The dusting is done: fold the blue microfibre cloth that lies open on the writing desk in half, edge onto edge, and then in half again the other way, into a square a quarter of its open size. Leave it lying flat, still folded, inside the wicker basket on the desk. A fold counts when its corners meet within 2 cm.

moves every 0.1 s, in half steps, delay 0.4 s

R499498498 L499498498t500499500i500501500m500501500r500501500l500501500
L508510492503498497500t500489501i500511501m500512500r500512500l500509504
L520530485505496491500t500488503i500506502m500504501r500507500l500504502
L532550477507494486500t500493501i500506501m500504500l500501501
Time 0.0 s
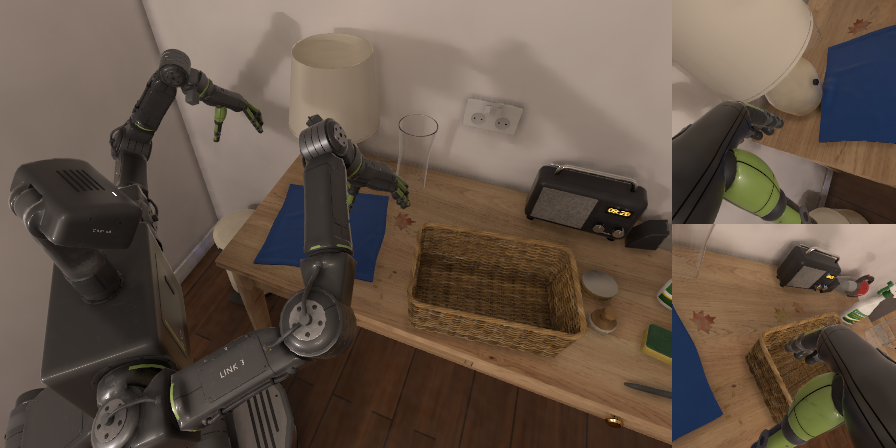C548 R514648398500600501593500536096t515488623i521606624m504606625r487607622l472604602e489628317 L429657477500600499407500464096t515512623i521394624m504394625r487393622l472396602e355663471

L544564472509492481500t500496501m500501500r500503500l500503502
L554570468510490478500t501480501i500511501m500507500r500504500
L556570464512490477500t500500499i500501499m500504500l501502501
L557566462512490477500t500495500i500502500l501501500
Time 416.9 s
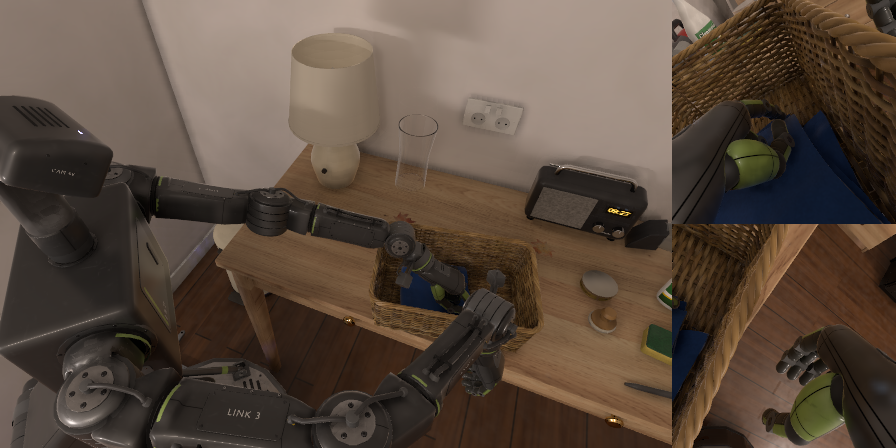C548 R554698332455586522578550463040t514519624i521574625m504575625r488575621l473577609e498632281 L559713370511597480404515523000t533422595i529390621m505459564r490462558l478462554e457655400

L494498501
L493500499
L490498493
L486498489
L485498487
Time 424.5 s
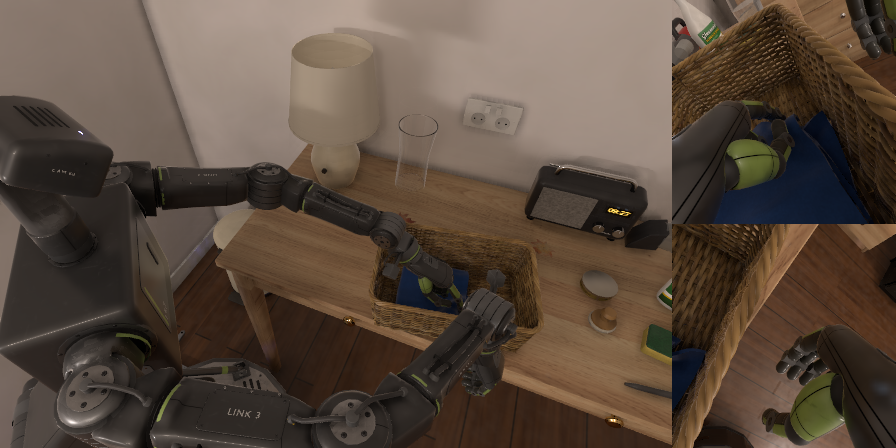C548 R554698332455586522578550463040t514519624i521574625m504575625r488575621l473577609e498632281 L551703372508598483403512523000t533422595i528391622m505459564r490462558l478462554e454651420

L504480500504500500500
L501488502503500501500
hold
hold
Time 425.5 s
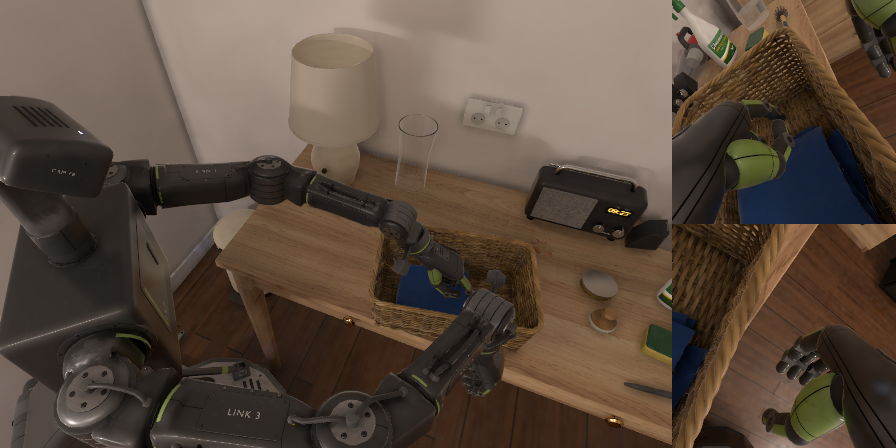C548 R554698332455586522578550463040t514519624i521574625m504575625r488575621l473577609e498632281 L553695371507599492403509523000t533422595i528391621m505459564r490462558l478462554e457645415

Lt487551500m499445520r498436534l493430532
Lt492527495m500472503r500456508l496445508
Lt496510497m500489499r500483498l498474495
Lr500490498l499490495
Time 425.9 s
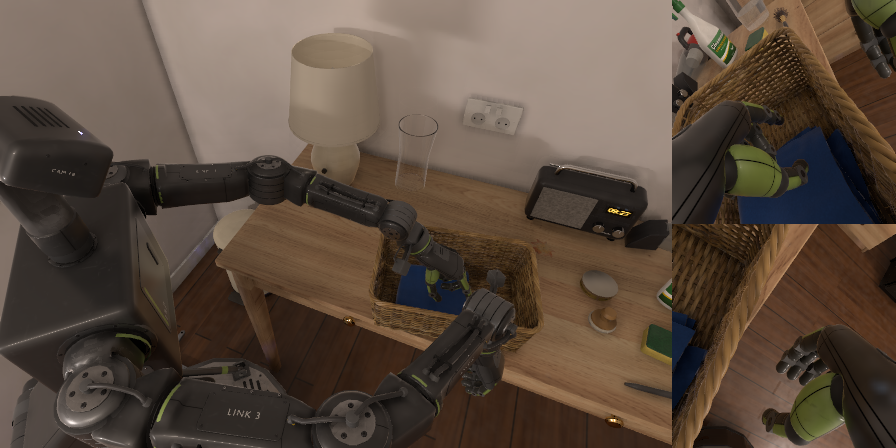C548 R554698332455586522578550463040t514519624i521574625m504575625r488575621l473577609e498632281 L553695371507599492403509523077t521495627i522395624m504413626r487426622l477442606e457645415

hold
Ll499496498
Ll500498499
Ll501500500
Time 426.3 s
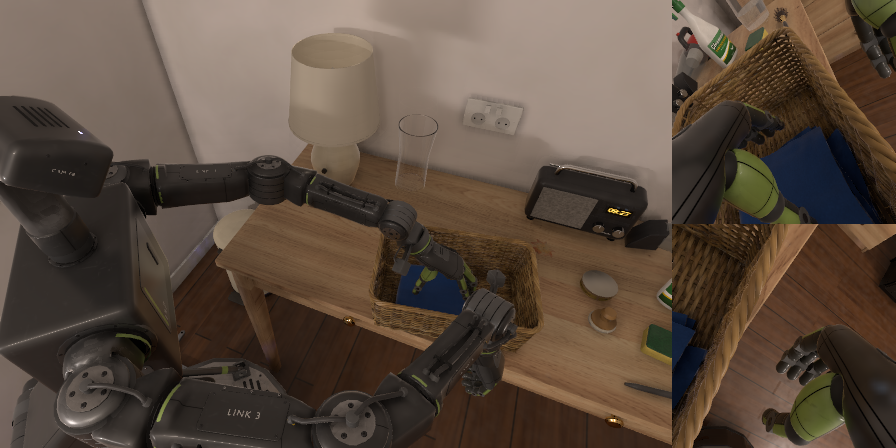C548 R554698332455586522578550463040t514519624i521574625m504575625r488575621l473577609e498632281 L553695371507599491403509523096t515512623i521397625m504394625r488395622l472398604e457645415

Ll501500500
Ll500500501
hold
hold
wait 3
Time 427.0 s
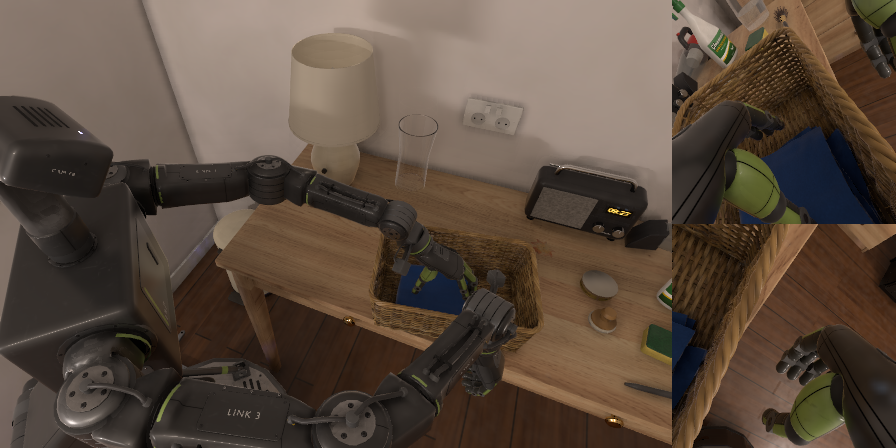C548 R554698332455586522578550463040t514519624i521574625m504575625r488575621l473577609e498632281 L553695371507599492403509523096t515512623i521397625m504394625r488393621l472396603e457645415

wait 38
L492506497503500501500t500497501i500501500m500503500r500504500l500501500
L490518493505498502500
L490530491509498505500
L490536491511500504500i500497499
L492536492508500503500
L494532496
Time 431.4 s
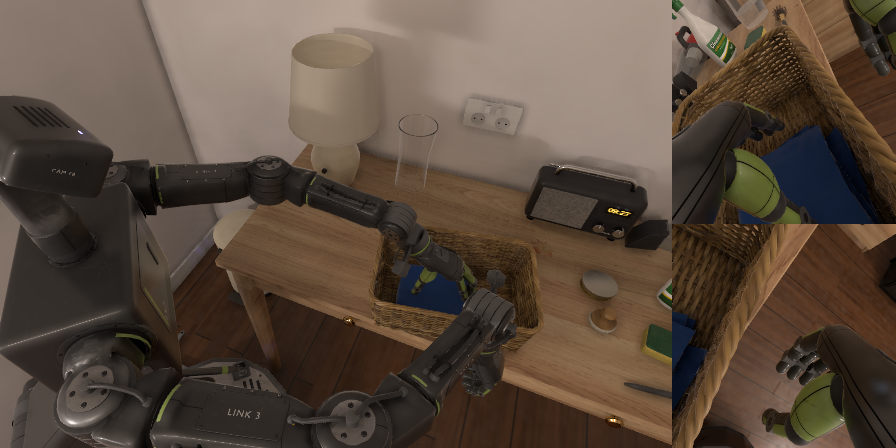C548 R554698332455586522578550463040t514519624i521574625m504575625r488575621l473577609e498632281 L552697370506600493403507523096t515510624i521401626m504396625r488396621l473400605e457645414

L496524500502500499500
L496516500
hold
Li500496499
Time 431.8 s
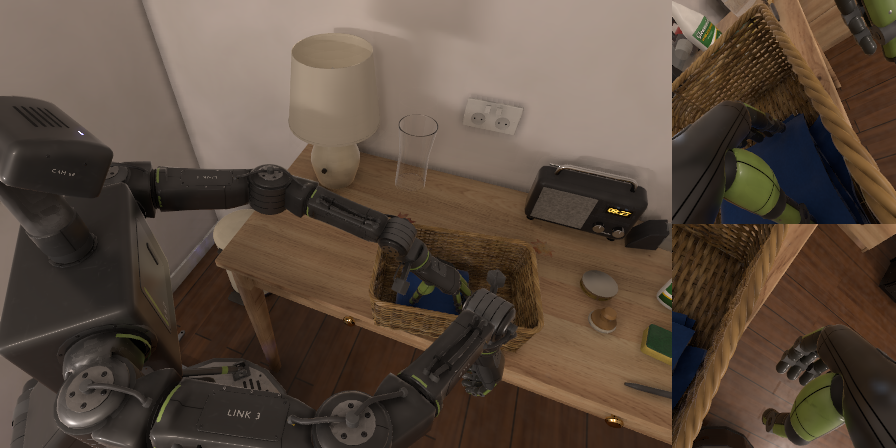C548 R554698332455586522578550463040t514519624i521574625m504575625r488575621l473577609e498632281 L551706369503600499403504523096t515509624i521401626m504397625r488397621l473401605e457648409

hold
Li500495498
Li500498499
L493500503i500499500
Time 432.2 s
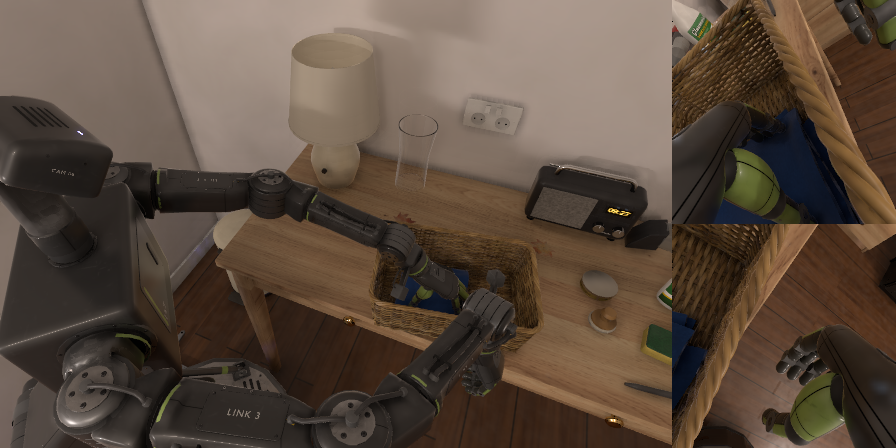C548 R554698332455586522578550463040t514519624i521574625m504575625r488575621l473577609e498632281 L551707369504600499403504523096t515509624i521400626m504397625r488397621l473401605e457649409

L484500507
L477500512t501500500
L473498514e491492539
L472500515
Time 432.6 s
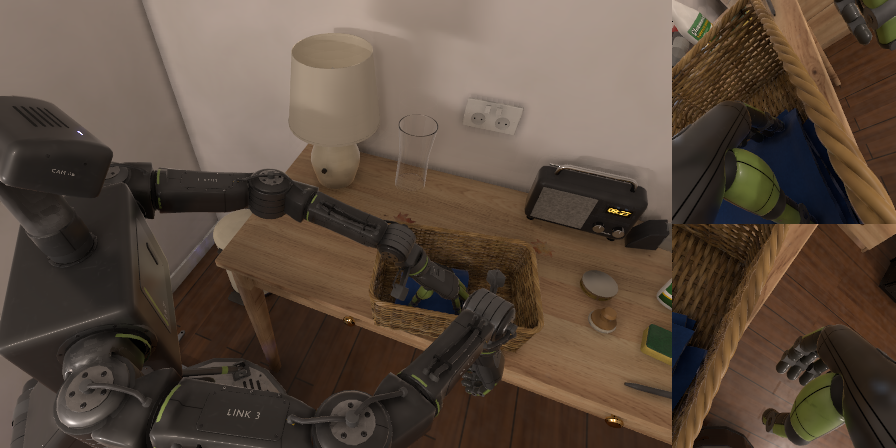C548 R554698332455586522578550463040t514519624i521574625m504575625r488575621l473577609e498632281 L551708369504600499403504523096t515509624i521398625m504397625r488397621l473401605e457649409

L472500515i500501500
L477500512t500502499
hold
hold
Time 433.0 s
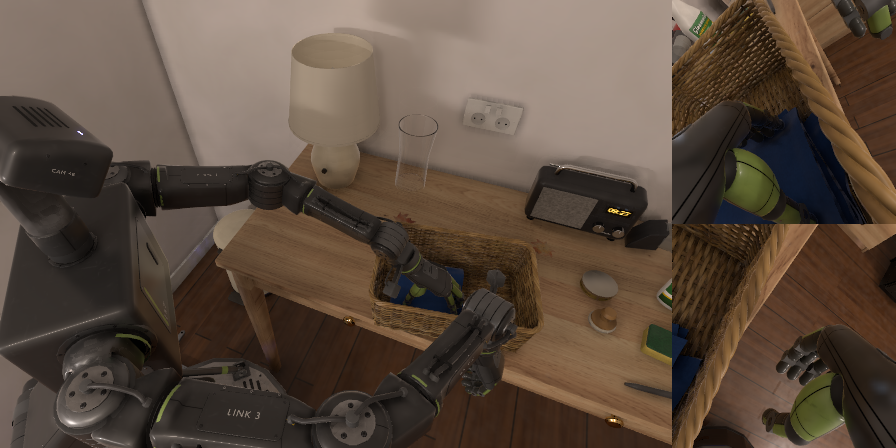C548 R554698332455586522578550463040t514519624i521574625m504575625r488575621l473577609e498632281 L547707371504600500403504523096t515508624i521397625m504397625r488397621l473401605e456648417

hold
L496492502
L495484502t499493501i500506500m500506500r500507500l499506503
L496476502t500485501i500514500m500513500r500513500l499512504
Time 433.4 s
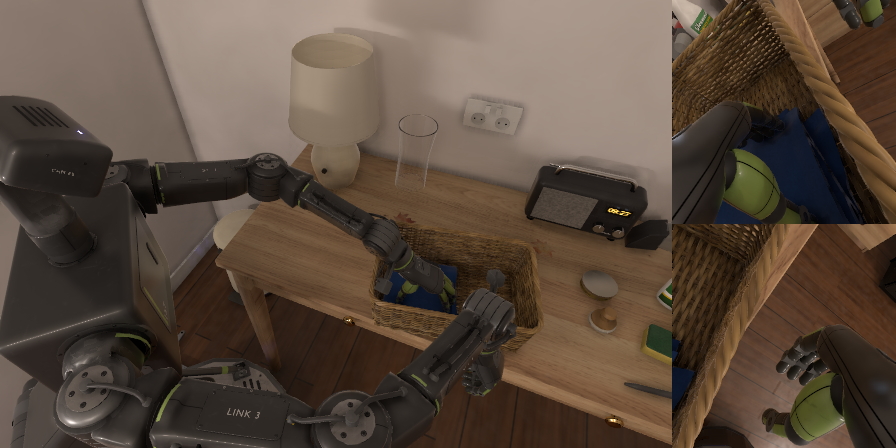C548 R554698332455586522578550463040t514519624i521574625m504575625r488575621l473577609e498632281 L544707373504600499403504523096t516509624i521398625m504397625r488397621l473401605e455648421

L498474501m500513500r500513500l500512503
L503480503t500488500i500512500m500512500r500513500l500508501
L509488505t500489500i500512500m500512500r500512500l500505500
L515492509t500494500i500506500m500511500r500505500l500505500
L519492513t500496500i500505500m500505500r500505500
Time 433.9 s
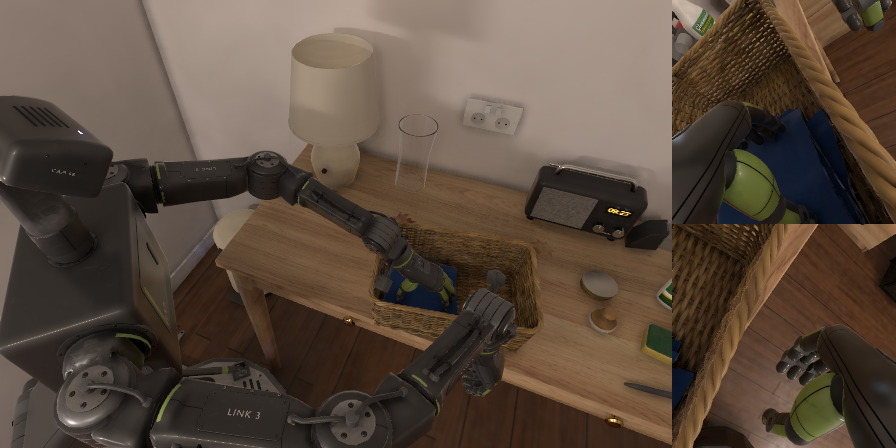C548 R554698332455586522578550463040t514519624i521574625m504575625r488575621l473577609e498632281 L544704373504600499403504523073t515497625i521410625m504408625r488409621l472413609e455646422

L520492515t500497500m500503500
L522494514t500495500i500503500
L522498514500500500500t501480497i500511499m500506499
L520500515t500495499i500503500m500502500
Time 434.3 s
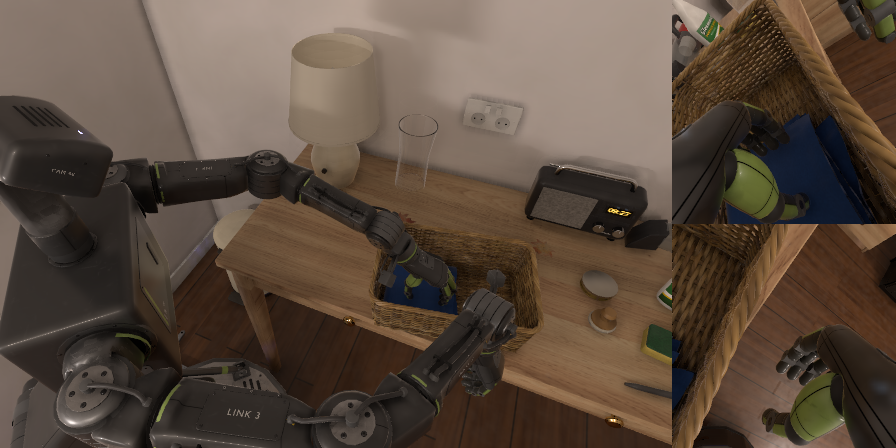C548 R554698332455586522578550463040t514519624i521574625m504575625r488575621l473577609e498632281 L547702374504600499403504523054t515488625i521419625m504420625r488418621l472418609e455646419

L517502514t499504500i500498500m500499500
L515502513t499510501
L509502509500500500500
L503502507
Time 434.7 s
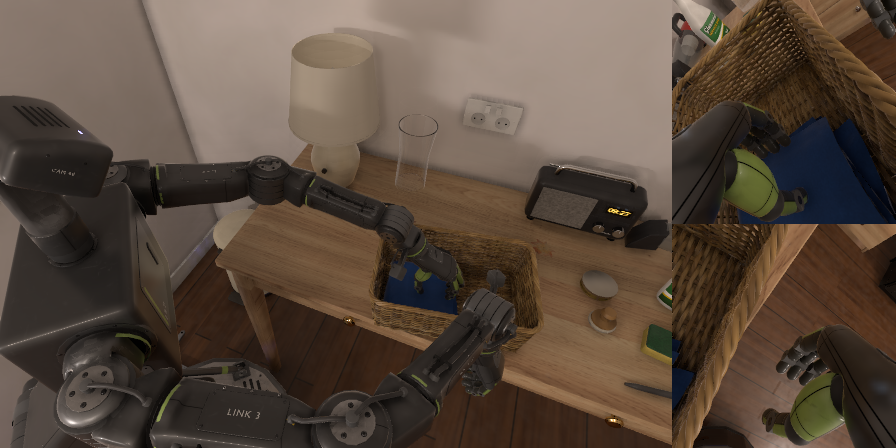C548 R554698332455586522578550463040t514519624i521574625m504575625r488575621l473577609e498632281 L552702377503600499403503523036t516476624i521427625m504424625r488421621l473419609e457646414

hold
hold
hold
hold
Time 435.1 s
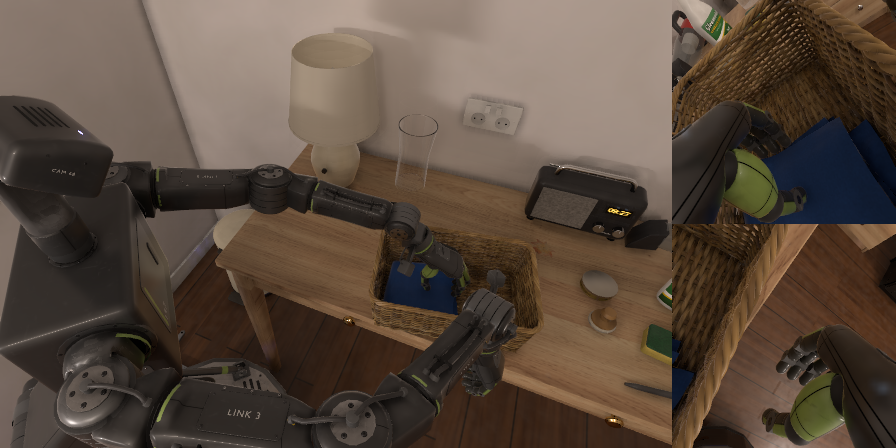C548 R554698332455586522578550463040t514519624i521574625m504575625r488575621l473577609e498632281 L555703379503600499403503523047t515484624i521422625m504422625r488421621l473419609e458647408

hold
L490500502
L481506502
L483510501
L492510501
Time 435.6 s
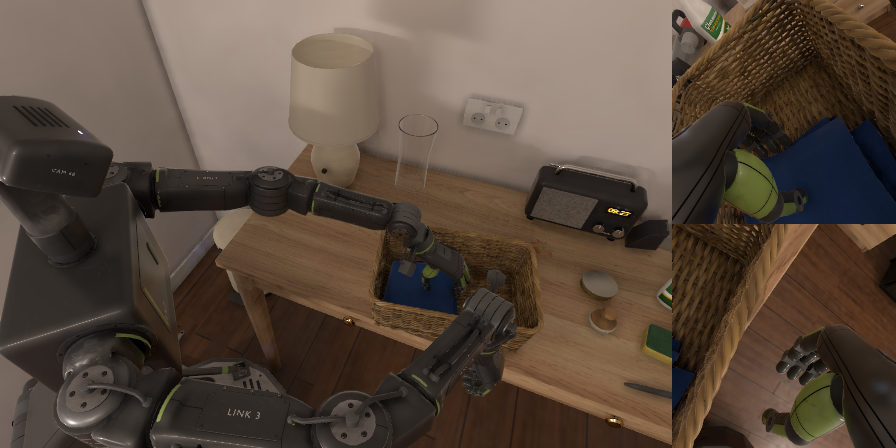C548 R554698332455586522578550463040t514519624i521574625m504575625r488575621l473577609e498632281 L556703380503600499403503523048t515484624i521422625m504422625r488421621l473419609e458647408

L496506500
hold
hold
hold
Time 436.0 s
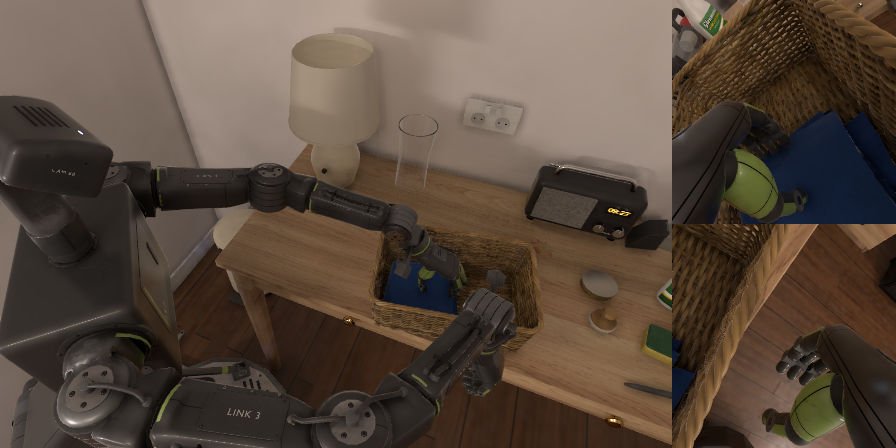C548 R554698332455586522578550463040t514519624i521574625m504575625r488575621l473577609e498632281 L554706380503600499403503523048t515484624i521422625m504422625r488421621l473419609e457648412

L496500502
L496502502
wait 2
Lt500501500
hold
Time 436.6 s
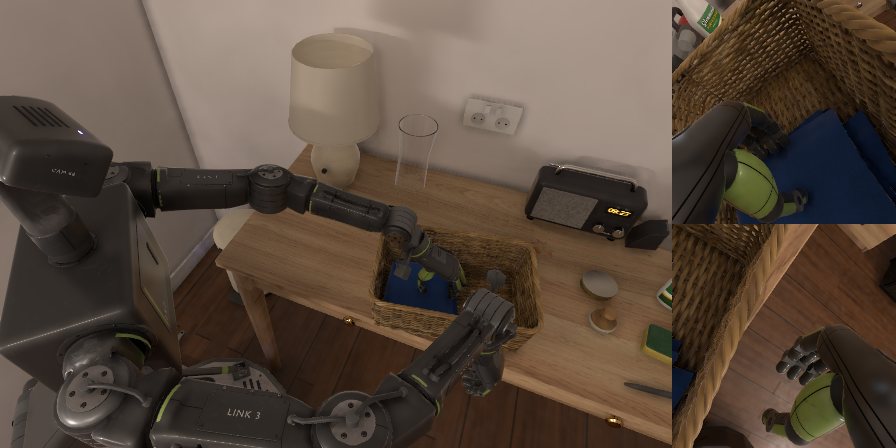C548 R554698332455586522578550463040t514519624i521574625m504575625r488575621l473577609e498632281 L554706380503600499403503523048t515484624i521422625m504422625r488421621l473419609e457649411

hold
L496500500
L496502500
hold
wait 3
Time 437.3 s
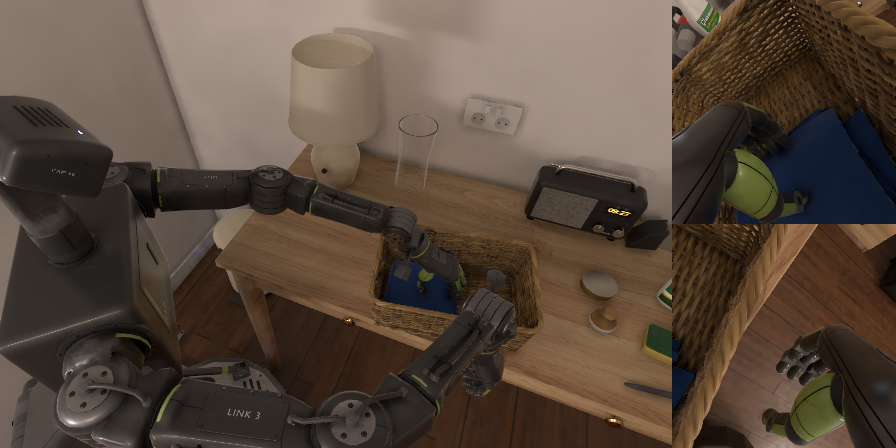C548 R554698332455586522578550463040t514519624i521574625m504575625r488575621l473577609e498632281 L554707380503600499403503523048t515484624i521422625m504422625r488421621l473419609e457649411

hold
L496500500t501501501
hold
hold
Lt501502500
hold
hold
L496502502
L496504502m500500501
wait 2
Lt501495500i500504500m500505500r500505500l500506500
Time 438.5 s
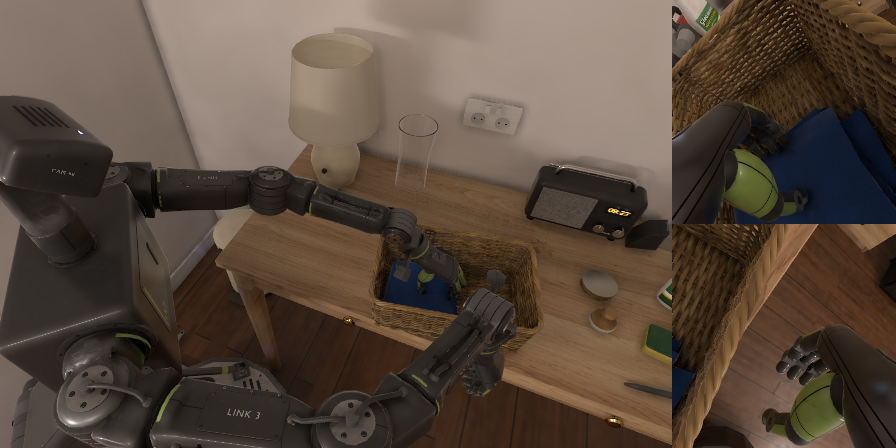C548 R554698332455586522578550463040t514519624i521574625m504575625r488575621l473577609e498632281 L554707380503600499403503523048t515484625i521422625m504422625r488421621l473419609e457649411

Lt500495500m500506500
Li500504501m500506500r500505500l500505500
Lt500495500i500504501m500506500r500505500l500505500
Lt500495500i500505500m500506500r500505500l500505500
Lt500495500i500507500m500506500r500505500l500505500
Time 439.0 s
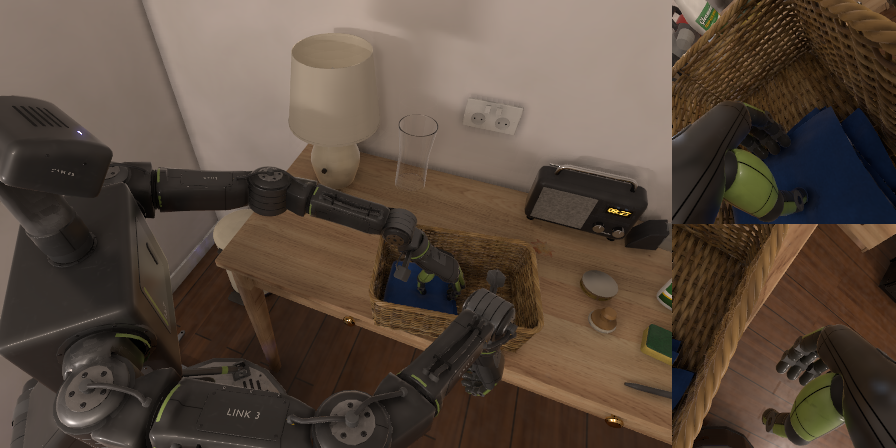C548 R554698332455586522578550463040t514519624i521574625m504575625r488575621l473577609e498632281 L554708380503600499403503523043t515483625i521425625m504426626r488425621l472424609e457650411

Lt500494500i500507500m500506500r500505500l500505500
Lt501493500i500506500m500506500r500505500l500505500
Lt501493499i500507499m500506499r500505500l500505500
Lt501492499i500507499m500506499r500505500l500505500
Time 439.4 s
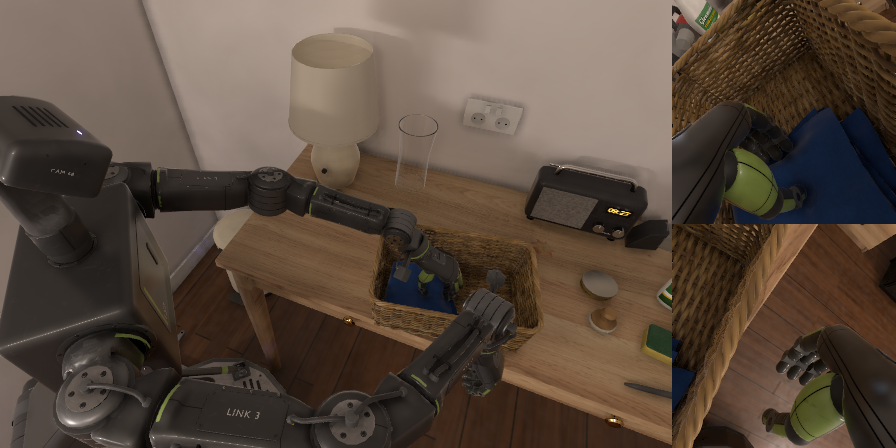C548 R554698332455586522578550463040t514519624i521574625m504575625r488575621l473577609e498632281 L554708379503600499403503523034t514480625i521430626m504432626r488430621l472430609e457650411

Lt500492499i500506499m500506499r500505500l500505500
Li500505500m500506500r500505500l500505500
Lt500499500i500505500m500506500r500505500l500505500
Li500506500m500506500r500505500l500505500
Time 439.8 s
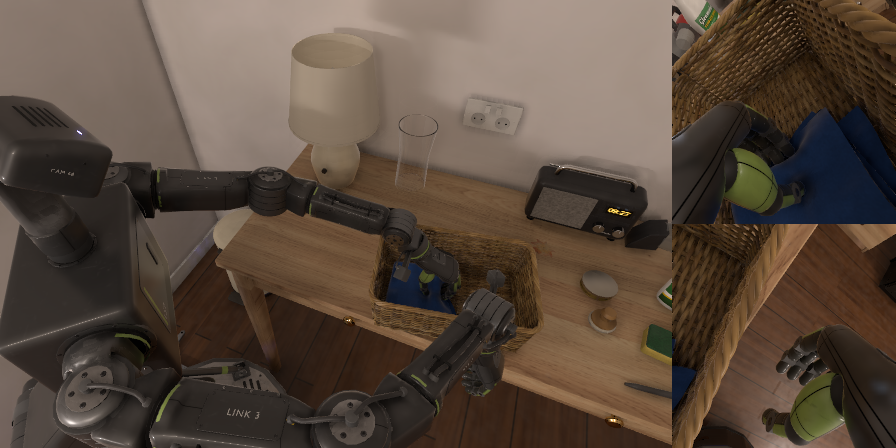C548 R554698332455586522578550463040t514519624i521574625m504575625r488575621l473577609e498632281 L554708379503600499403503523023t515476625i521438625m504439625r488436622l472436609e457650411

Li500507499m500507499r500505500l500505500
Li500508499m500508498r500505500l501505500
Li500508499m501508498r500506500l501505500
Li500507499m501508499r500506500l500505500
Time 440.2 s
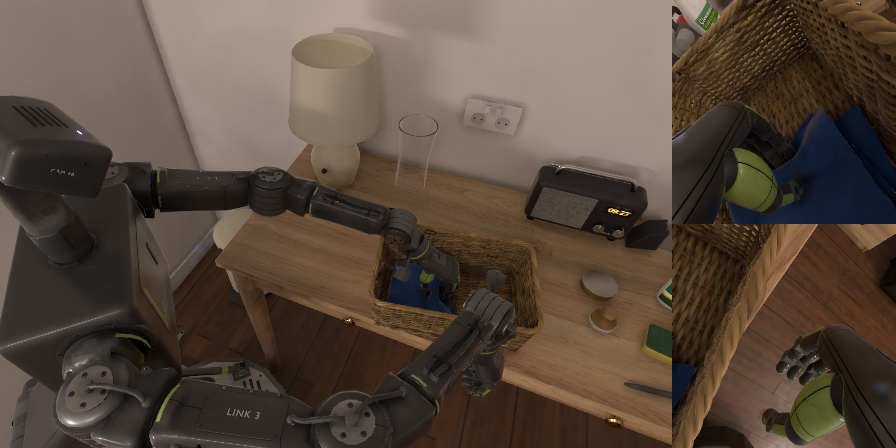C548 R554698332455586522578550463040t514519624i521574625m504575625r488575621l473577609e498632281 L554708379503600499403503523019t515476625i521442626m504443627r488442622l472442609e457650411

Lt501492499i500507498m501502499r500507499l500504500
Lt502476495i499511496m500506497
Lt504460487i498518492m501510494
Lt506451478i498524488m501514492
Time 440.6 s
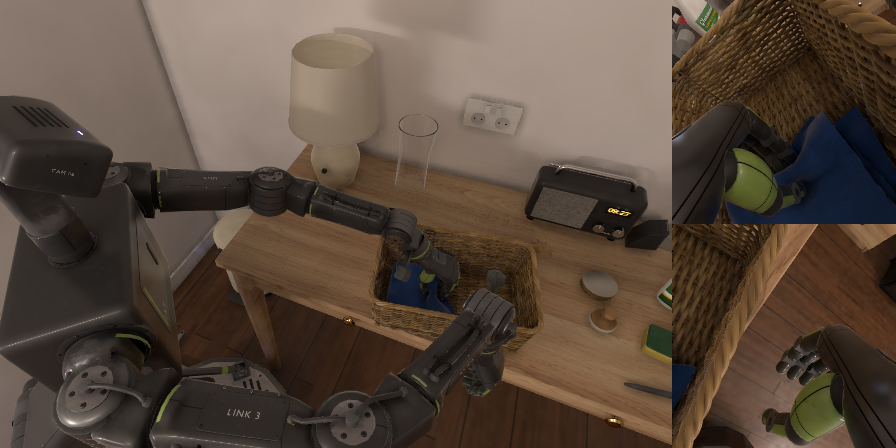C548 R554698332455586522578550463040t514519624i521574625m504575625r488575621l473577609e498632281 L554707379503600499403503523017t515479625i521447626m504448627r488448622l472448609e457650411

Lt506453478m501515492
Li496525487
Li497526487m499516492
Lt506454478
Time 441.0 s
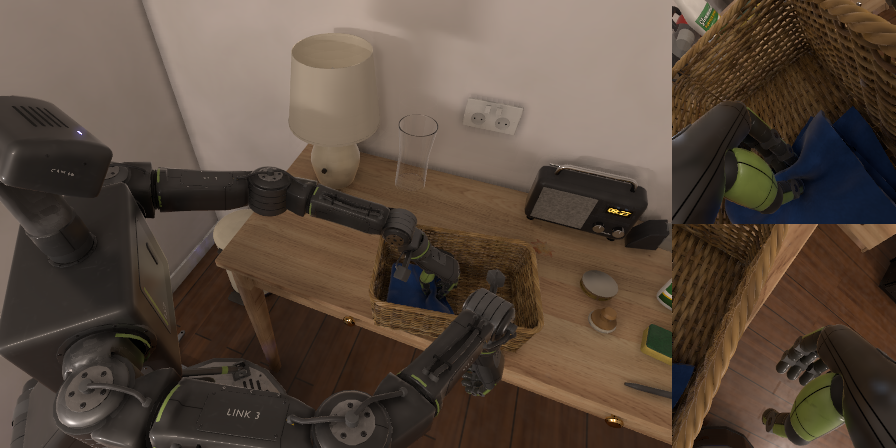C548 R554698332455586522578550463040t514519624i521574625m504575625r488575621l473577609e498632281 L554707379503600499403503523010t515473625i522449626m505448626r487451622l472451609e457650411

Lm499517492
L495498502i496526486
L493490503499500498500t506453477
L491478504500500496500
L488466503499500494500e496478535
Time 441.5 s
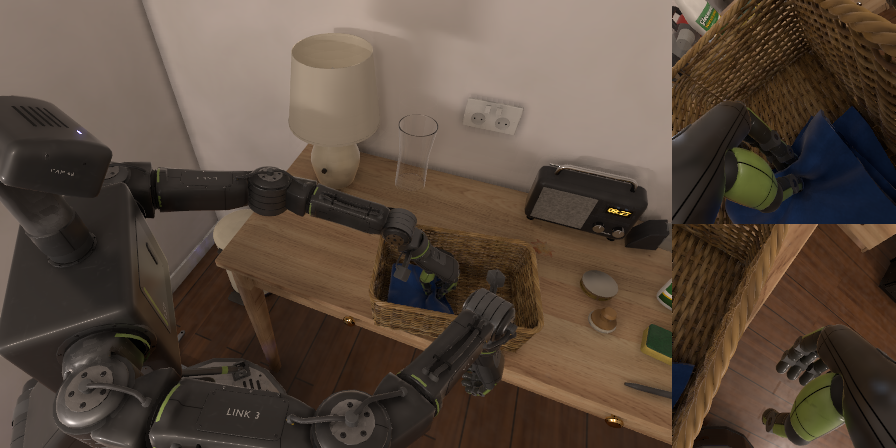C548 R554698332455586522578550463040t514519624i521574625m504575625r488575621l473577609e498632281 L554707379503600499403503523008t515472625i521449626m505449627r487451622l472451609e457649411

L488460503498500495500e493474534
L488462503498500496500e493484525
L490470502498500496500
L492476501
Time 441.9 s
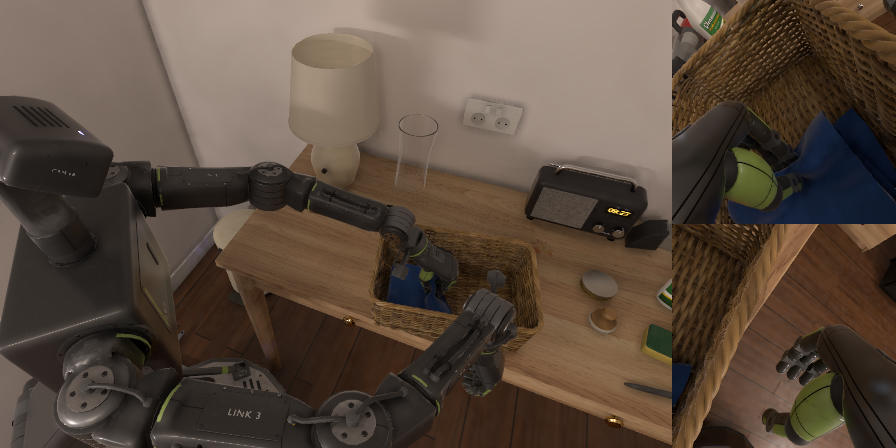C548 R554698332455586522578550463040t514519624i521574625m504575625r488575621l473577609e498632281 L552703380506600499403506523008t515471625i522449626m504449628r487451622l472451609e456647416

L495486502499500498500
L496492502
hold
hold
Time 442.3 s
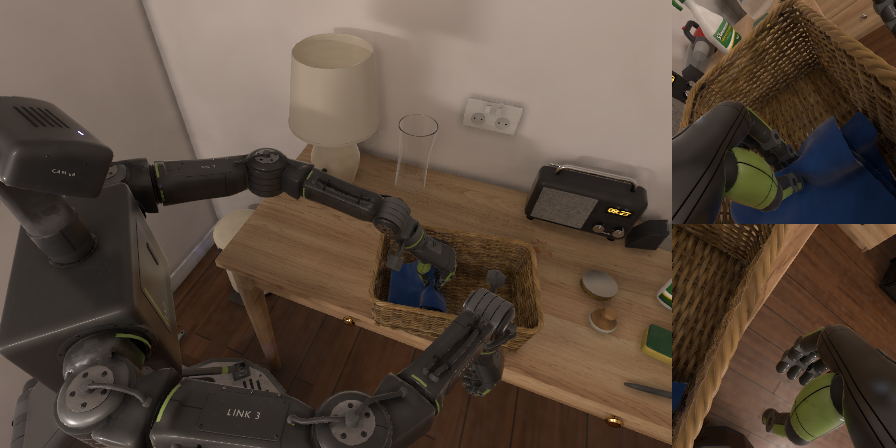C548 R554698332455586522578550463040t514519624i521574625m504575625r488575621l473577609e498632281 L551697380508600498403508523008t515471625i522449626m504449628r487452622l472451609e455644422

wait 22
L496488500499500498500
L492476501500500496500
L490464502499500492500
L489460505499500492500
L490458502497500493500
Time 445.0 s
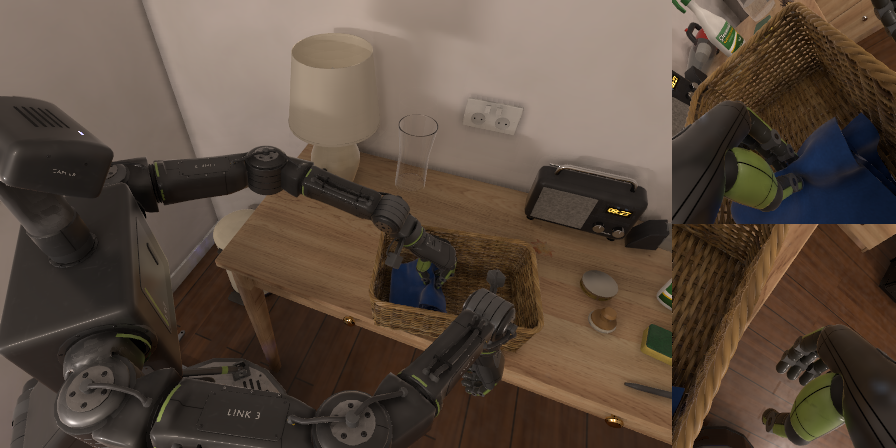C548 R554698332455586522578550463040t514519624i521574625m504575625r488575621l473577609e498632281 L551696380509600498403509523008t515471625i522449626m504449628r487452622l472451609e455644422

L490464502498498495500
L492474501498500496500
L495482502498500496500
L496488502
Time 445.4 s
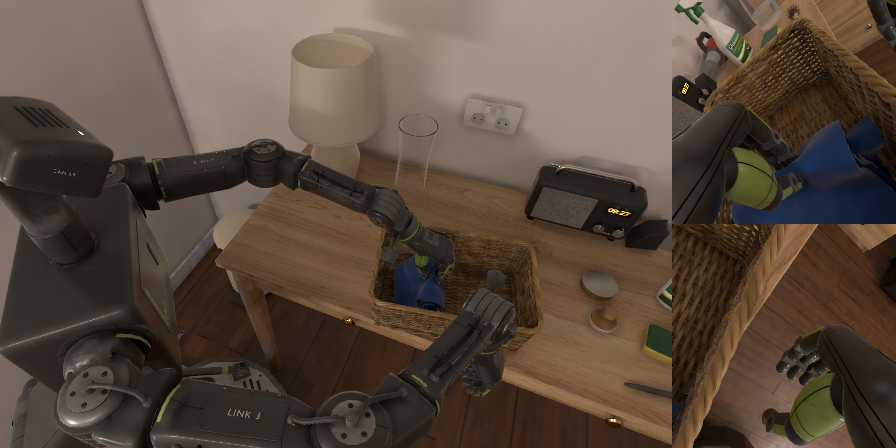C548 R554698332455586522578550463040t514519624i521574625m504575625r488575621l473577609e498632281 L550689380514599497404515523008t515471625i522448626m504448628r487452622l472451609e453641428

L496494502
hold
hold
hold
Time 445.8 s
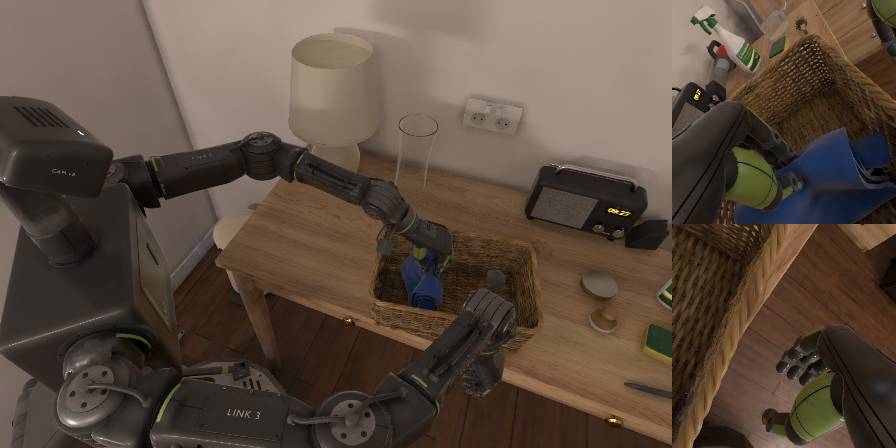C548 R554698332455586522578550463040t514519624i521574625m504575625r488575621l473577609e498632281 L549685380517599496404517522008t515471625i522448626m504448628r487452622l472451609e452639430

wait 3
R504476489498498495500t501495500i500505500m500505500r500505500l500505500 L492472501499500494500e496484511
R511452475495494489500 L488444503499500487500
R517430464493490484500t500496500 L483418505496500482500
R522422460492488482500i500502500 L478410505496500480500
R527416462492486477500 L475410509495500478500
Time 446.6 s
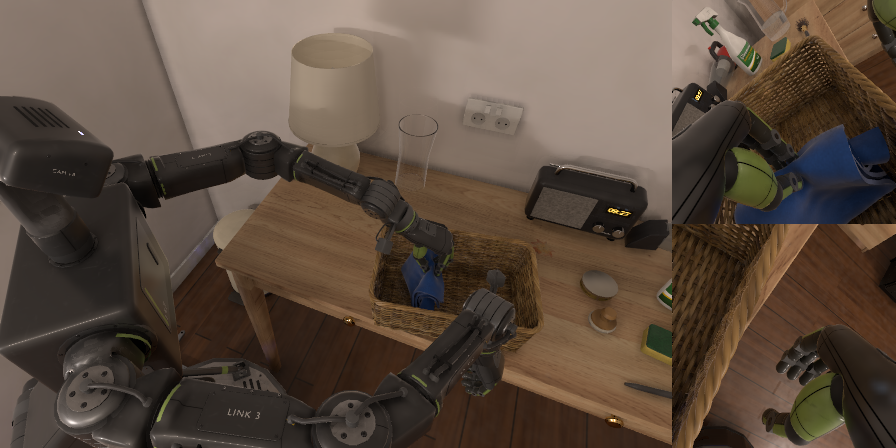C548 R554698332455587521578550463040t515519624i521574625m504575625r488575621l473577609e498631280 L549685381517598496404517522008t515471625i522448626m504448628r487452622l472451609e452638431

R529420467491484475500 L474416509495500478500e475476537
R531428476493480475500e490470483 L471430508495500483500m502518489
R534436483495478474500e492474486 L469440509495500485500
R538440488497478473500e493480488 L469446509496500486500
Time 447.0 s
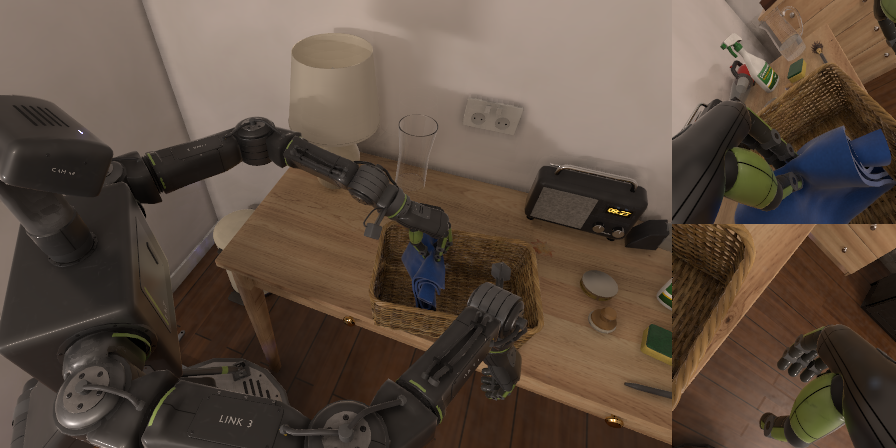C548 R561681323467594513588535468050t515514624i521579625m504580625r488580621l473582609e496624274 L546665382532594493408533521007t515470625i522448626m504448629r487452622l472451609e447632439

R537448490497478473500e493486488 L467456510497500488500m503517490
R534450492497478473500e494490487 L467460510497500488500
R528456494495478474500 L466464513497502488500
R519460498497476473500 L468472516497502488500
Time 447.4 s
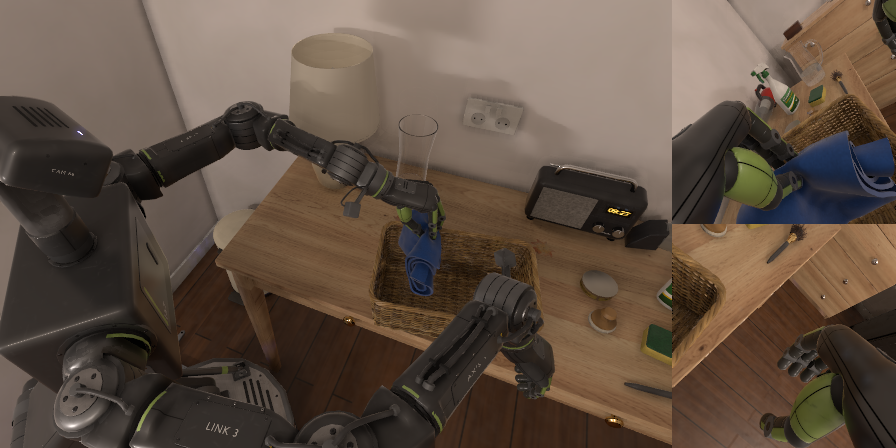C548 R568669318482598506596519480050t515514624i521579625m504580625r488580621l473582609e494618270 L541653383543590491412544520007t515469625i522447626m502448628r487452622l472451609e442628447

R507464501499476472500 L472480521498500490500
R498466505502476475500 L476486524499500492500
R491468510506476478500 L477488528
R487470519507474477500 L475490533498500496500
